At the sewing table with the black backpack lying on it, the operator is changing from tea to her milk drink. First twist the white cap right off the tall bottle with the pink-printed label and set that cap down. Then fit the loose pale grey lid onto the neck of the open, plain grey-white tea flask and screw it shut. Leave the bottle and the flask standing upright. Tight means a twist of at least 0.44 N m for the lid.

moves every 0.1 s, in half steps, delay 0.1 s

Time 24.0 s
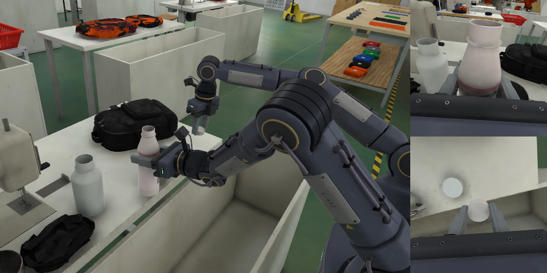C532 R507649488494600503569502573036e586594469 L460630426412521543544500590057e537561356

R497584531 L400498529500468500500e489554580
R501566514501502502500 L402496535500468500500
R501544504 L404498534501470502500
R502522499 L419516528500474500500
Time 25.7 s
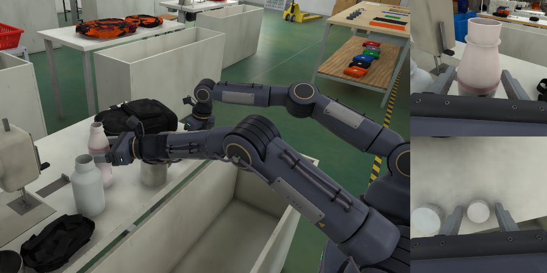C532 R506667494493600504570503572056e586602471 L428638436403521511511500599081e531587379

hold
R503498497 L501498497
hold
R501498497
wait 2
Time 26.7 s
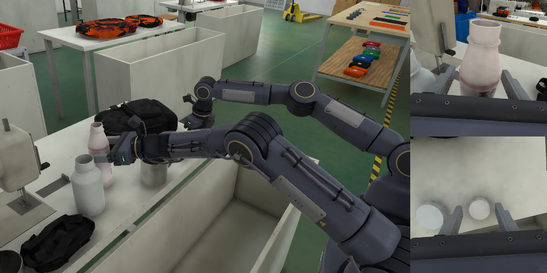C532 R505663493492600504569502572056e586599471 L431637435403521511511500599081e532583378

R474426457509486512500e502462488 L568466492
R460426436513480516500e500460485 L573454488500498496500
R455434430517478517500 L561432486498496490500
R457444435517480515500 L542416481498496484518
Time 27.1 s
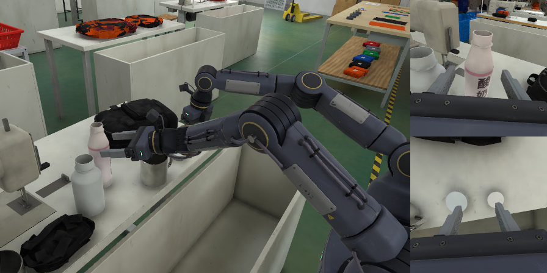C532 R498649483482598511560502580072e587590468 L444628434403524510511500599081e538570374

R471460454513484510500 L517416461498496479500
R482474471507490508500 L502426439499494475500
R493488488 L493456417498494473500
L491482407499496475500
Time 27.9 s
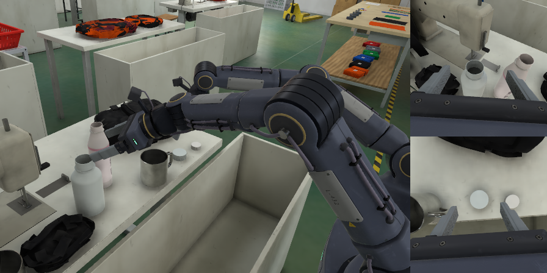C532 R493643476475596515554500584074e586586465 L444617409414551504505500600099e541555352

L501514497
hold
hold
hold
R502504499 L500506500501500504500
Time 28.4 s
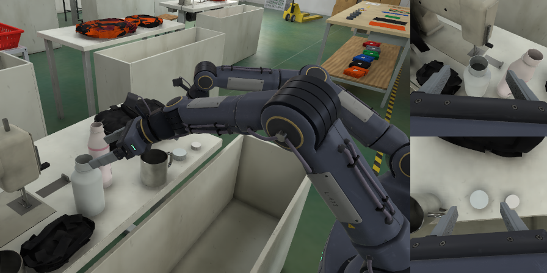C532 R493643476475596515554500584074e586586465 L444620408415553503504500600099e540556351

R502510499 L496518500502500510500
R501524502 L491538499501500519500
R499534503 L485554500500500528500
R496548501 L475570501501500536500
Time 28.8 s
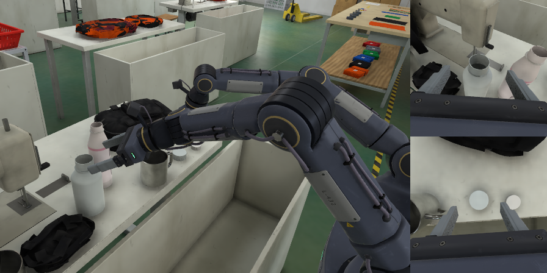C532 R493647476475596515554500584074e586588466 L442627408410542504504500600099e538559356

R496556501 L467576503502500538500
R494560502 L458568502503500535500e459582553
R497560503 L453554501503500529500
R497552503 L453542501501500523500
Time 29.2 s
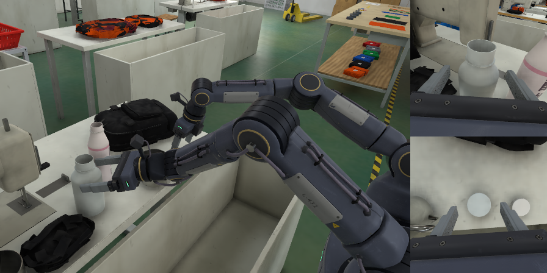C532 R492659477476596515554500584074e584593466 L433641409402520504504500600099e530574366

R498542501 L461530500500500517500
R498528501 L474518500500500511500
R500518500 L485510500500500506500
L493504499
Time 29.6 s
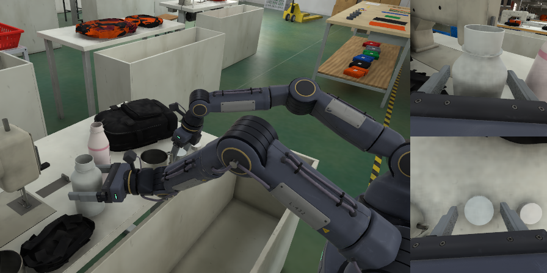C532 R491666477475596515554500584074e583597466 L427646409401511504504500600099e526584369

R502500499
hold
R502498499500500500471 L502498499501500502469
hold
hold
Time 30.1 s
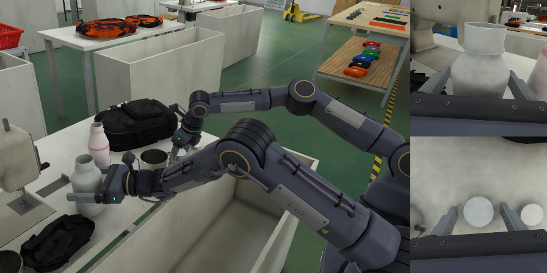C532 R491667477475596515554500584074e583597466 L426646409401511504504500600099e526585369

hold
hold
hold
hold
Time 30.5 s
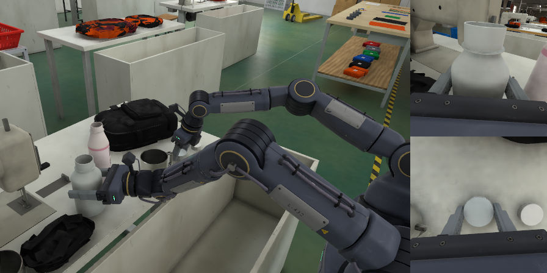C532 R491667477475596515554500584049e583597466 L426647409401510504504500600075e526585369

hold
hold
L503498501500500500504
hold
hold
L502498499
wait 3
R502490499 L506490500
R504476499 L516480502500502500500
R504454499 L533462506500504500500
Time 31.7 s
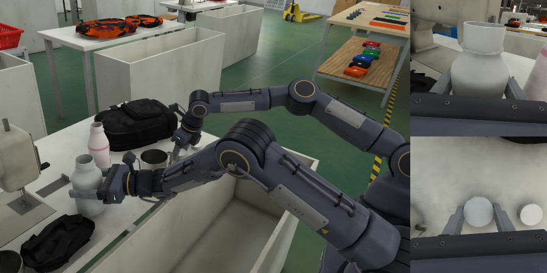C532 R491666477476596515554500584049e583597466 L427646409401510504504500600075e526585369

R503432497 L550452512500508500500
R505410491500498500500e505472491 L574462522500520500500
R506394489 L592480530500532500500
R508388488500498500500 L601494533500540500500
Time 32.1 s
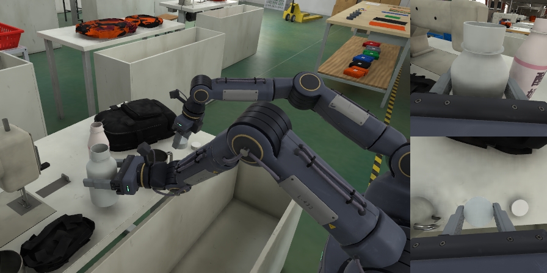C532 R491651476475596515553500585049e584591465 L439639412402511514514500599075e530575366

R507384486 L604498534500542500500
R511388485500498500500 L602500535500542500500e492482447
R513390478 L603500536500542500500e481492436
R522408457500498500500 L600498534501540502500e479500437
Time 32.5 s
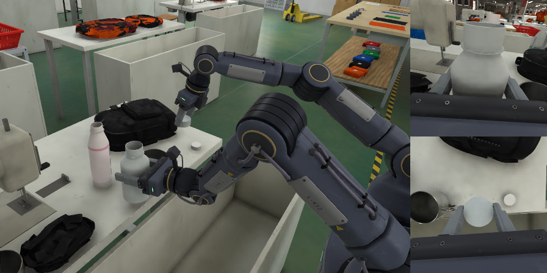C532 R493628474475596515552500585049e585582461 L460639419410511541542500591075e533567358

R534422435500498500500 L605498536501542502500e484500450
R546448417 L606498533500542500500e485506452
R550466405500498500500 L608500534500544500500e489504461
R552482399 L606502533500542500500e488510464
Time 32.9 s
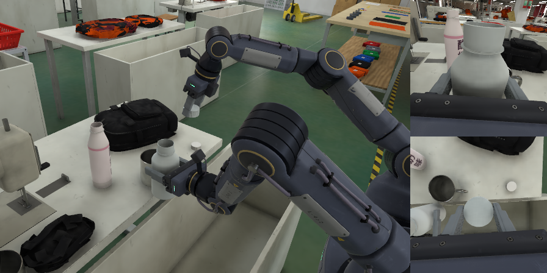C532 R500614460475595515551500586049e591572459 L480639426425511565565500576075e530566347

R554482397499498498500 L606500533500542500500e487512467
R552482399499496498500 L595498529500538500500
R549482403 L582498523500532500500
R547484412 L561500517500524500500
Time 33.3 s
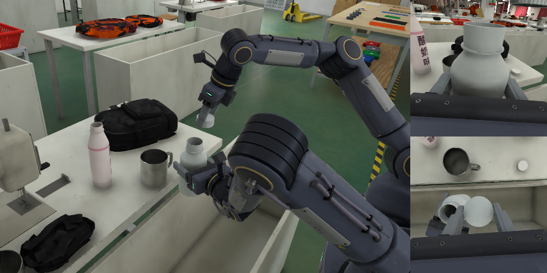C532 R510611439475596515549500587049e598563457 L501639433446511583584500555075e528567341

R541486425e510482487 L537500511500516500500
R530490447 L517500506
R519494467
R509496486
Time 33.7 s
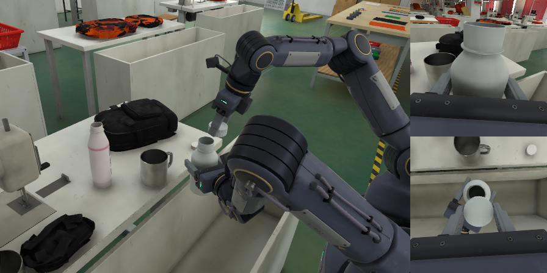C532 R517608426475596515549500587049e601558454 L507639435454511588589500546075e527567340

hold
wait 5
L503498501
R503500501
hold
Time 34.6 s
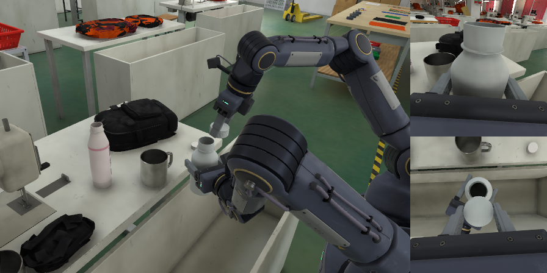C532 R518608425475596515549500587049e601558453 L507639435454511588589500546075e527567340

hold
R502498499
R498500501
R493504505
R483512511
R471520520
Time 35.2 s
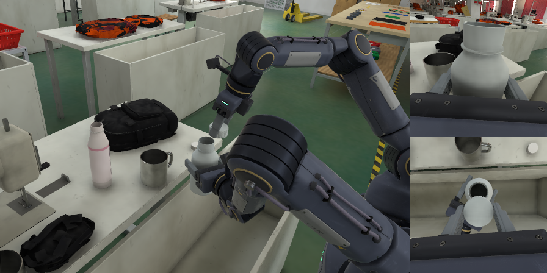C532 R517609425475596514549500587049e600558454 L507639435454511588589500546075e527568340

R470526521501498502500
R478532515
R488530509
R497526503
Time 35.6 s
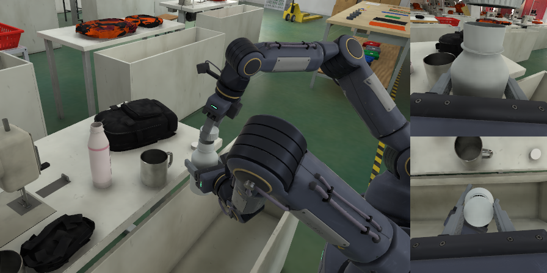C532 R511614429475596514549500587049e597561454 L507639435454511588589500547075e527568340

R501516502
R502508499
R502504499
hold
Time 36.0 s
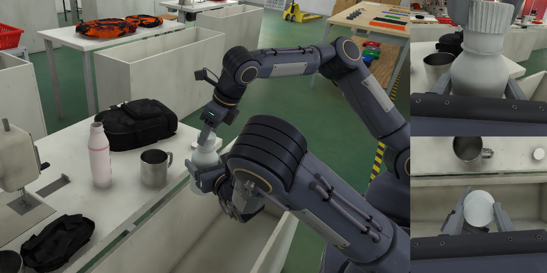C532 R510618429474596514548500587049e596563455 L507639435454511588589500546075e527568340

hold
hold
R504500500
R503504501
R503508501
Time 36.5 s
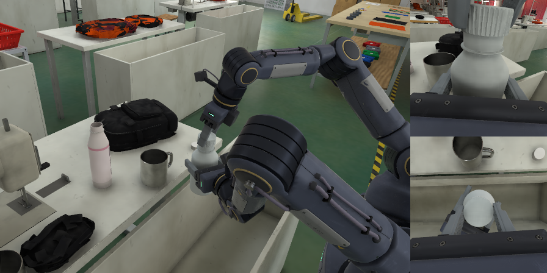C532 R511619429474596514548500587049e596563455 L507639435454511588589500546075e527568340

R502512499
R502510499
R502508499500500500519
hold
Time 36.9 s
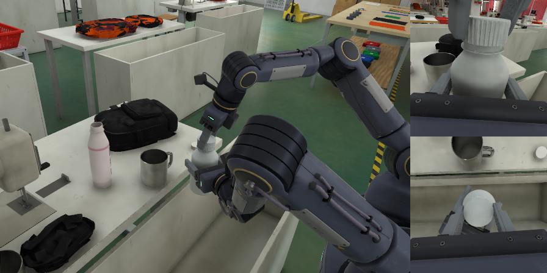C532 R510621429474596514549500587049e596563455 L507639435454511588589500547075e527568340

L502498499
hold
R502500499500500500500
hold
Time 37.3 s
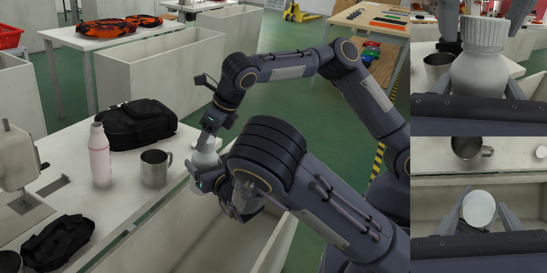C532 R510621429475596514549500587068e596563455 L507639435454511588589500547075e527568340

hold
R504498499497504497500
R504498499493508494500
R504500499488514486500
R504500500485518478500
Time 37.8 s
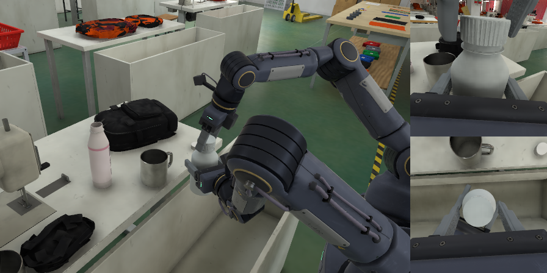C532 R511621429477596513551501586068e595564455 L507639435454511588589500547075e527568340

R504500500481522475500
R504498499484522476500
R504498499488518481500
R504498499493512488500
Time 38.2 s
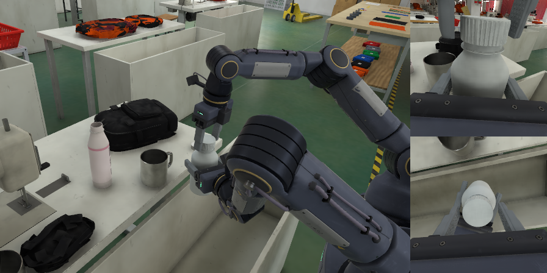C532 R511622429494600503563501578068e589569452 L507639435454511588589500547075e527568340

R503500501495506493500
hold
R502498499500500500500
R504498500501500502478
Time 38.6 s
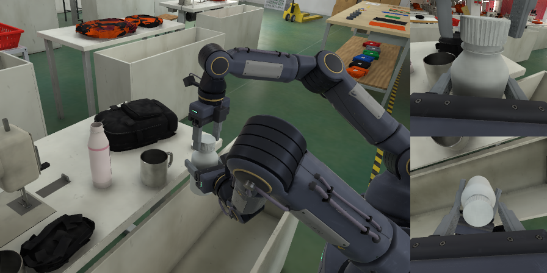C532 R511622429500600500567500574068e586571450 L507639435454511588589500546075e527568340

hold
R503498501500500500500
hold
hold
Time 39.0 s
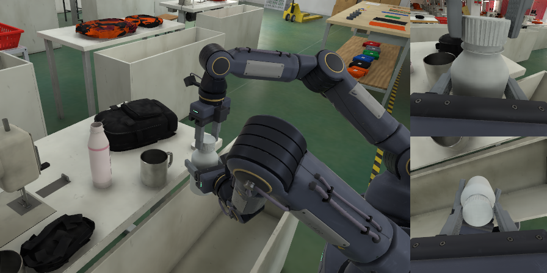C532 R511622429500600500567500574049e586571450 L507639435454511588589500546075e527568340

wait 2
R503502501
R503504501500508500500
R503504501500546500500
R503502501500588500500e498500494 L502496499503500501500
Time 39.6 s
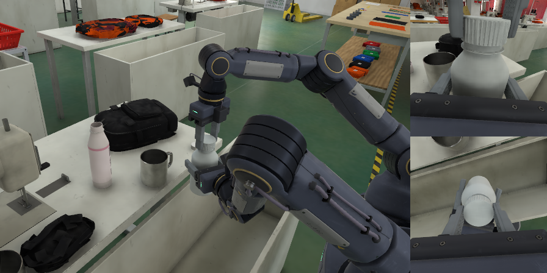C532 R511622429500600500568500573048e586571450 L507639435454511588589500546075e527568340

R503502501502614499500
R503502501502620499500
R503502501500622500500
R503502501500620500500
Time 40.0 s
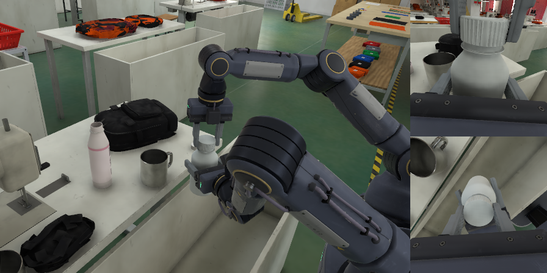C532 R511622429500600500600500501048e587569448 L507639435454511588589501546075e527568340

R503502501500618500500
R503502501500618500500e501492493
R503502501501622502500
R503502501501618502500
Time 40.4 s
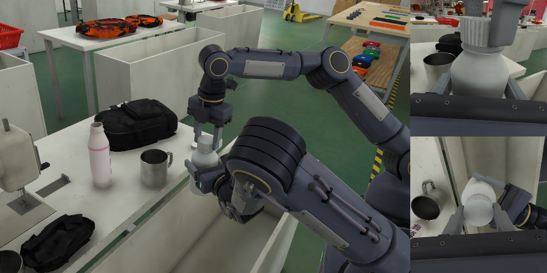C532 R511622429500600500575500434048e587567446 L507639435454511588589501546075e527568340

R503504501500620500500
R501502502500622500500
R501502502502618499500
R503502501503620501500e500494489
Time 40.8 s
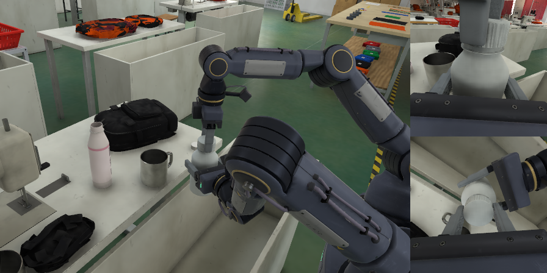C532 R511622429500600499503499400048e588565443 L507639435454510588589501546075e527568340

R503502501501620502500
R503502501501622502500
R503502501500620500500
R503502501500620500500
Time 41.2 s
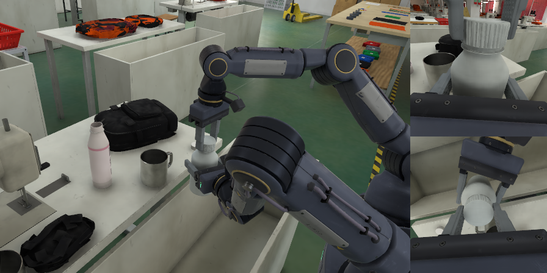C532 R511622429500600500427500431048e589563441 L507639435454510588589500546075e527568340

R503502501500618500500
R503502501502616499500
R503502501503600501500 L502496499
R503502501501582502500
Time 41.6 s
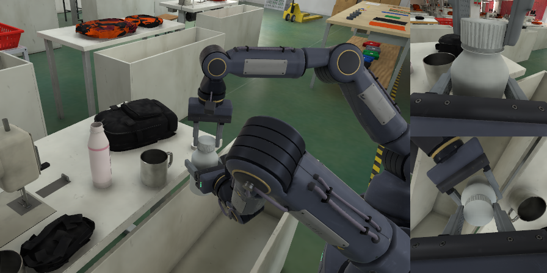C532 R511623429501600500400501508048e589561437 L507639435454510588589500546075e527568340

R503502501501574502500
R501502502500572500500e498502494
R500502500500574500500
R501502502501570502500
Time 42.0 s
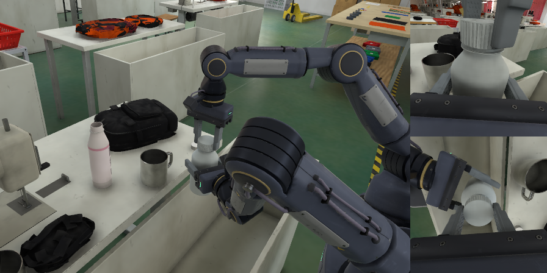C532 R511623429500600500418501557048e589560434 L507639435455510589589500545075e527568340

R502502499503548501500
hold
hold
hold
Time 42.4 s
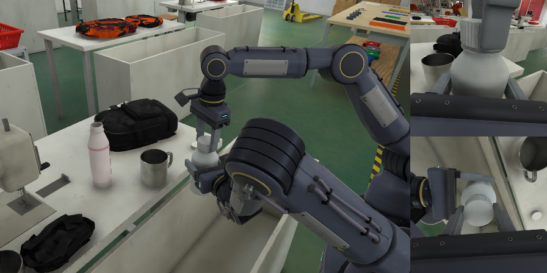C532 R511623429501600500440500580049e589560433 L507639435456510589590500544075e527568340

R501502502500504500525
hold
hold
R503502501
hold
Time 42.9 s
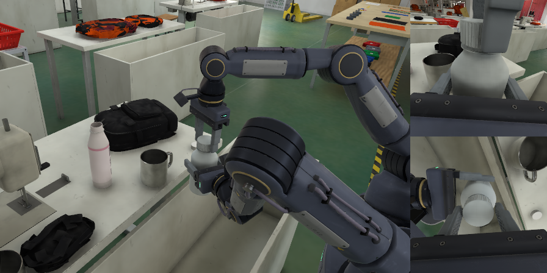C532 R511623429501600500440500580065e589560433 L507639435454510588589500546075e527568340

R502498499501502502500
R502494499
R503486501
R505470502
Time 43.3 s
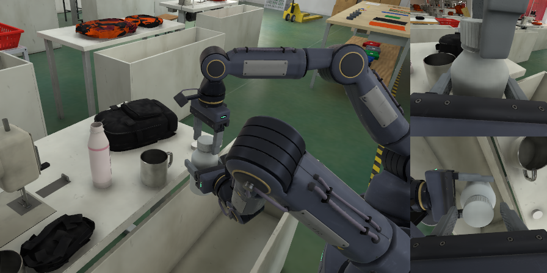C532 R511623429500600500441500581074e589560433 L507639435454510588589500546075e527568340

R507450501499500503500
R520440512500500511500 L497498499500498500500
R541438527502500521500 L488498496500494500500
R564446541502500532500 L470496490500488500500
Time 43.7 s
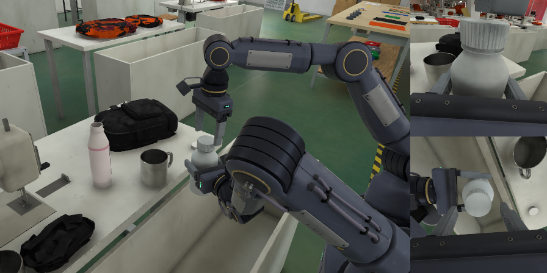C532 R513613430496600500441497581074e597553434 L507639435453510588588500547075e527568340

R572452546501500536500 L448496484500480500500
R570460545503500535500 L426496478500470500500
R559466539503500529500 L410498474500464500500e501502514
R547474531503500523500 L402498470500460500500
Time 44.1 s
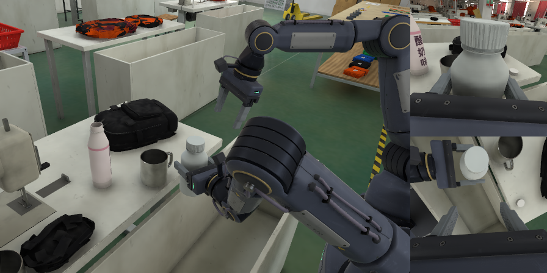C532 R525605438474597502443483581074e618542440 L497639432442510581581500558075e527568340

R532482522500500515500 L399498467500460500500
R519490510501500508500 L398498465498458501500
L400496466500460500500
L402496466500460500500
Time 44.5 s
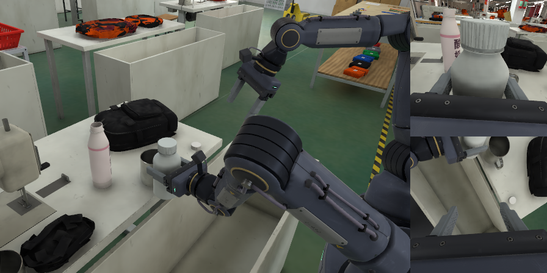C532 R532601443463593503446476581074e632538442 L474639425420511559559500580075e526570344

L404496465500460500500
L402496466500458500500e494520533
L404496465500460500500e493524535
L406496464500460500500
